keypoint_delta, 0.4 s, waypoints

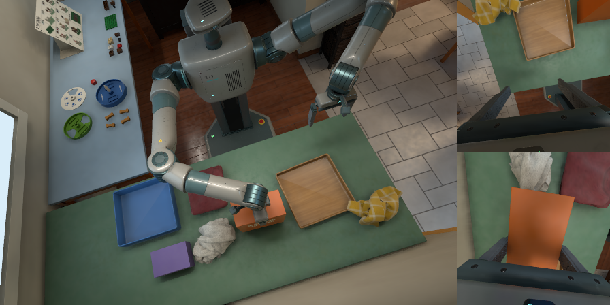R -43 1058 174, 0 100 0, -23 0 97, 100. L 253 948 518, 0 100 0, -97 0 -24, 128. Base. Camera 1244, -15 91 38, 99 16 0

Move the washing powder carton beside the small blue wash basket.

R500491500499501511502500491 L500500500 B500500500
